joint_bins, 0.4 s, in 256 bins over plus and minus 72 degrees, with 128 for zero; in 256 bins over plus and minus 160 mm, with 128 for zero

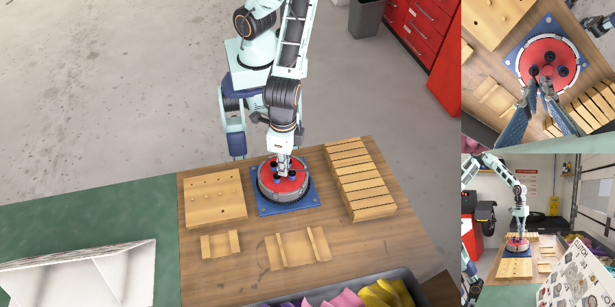R joints -35 35 -47 110 34 49 88, 489 -12 140, 1 0 -100, -89 46 -1, 8. Torso joints 430. Base. Camera 1024 -134 903, -63 -2 -77, 13 98 -13

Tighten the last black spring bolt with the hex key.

126 131 125 126 131 131 143 0 128 128 128 128
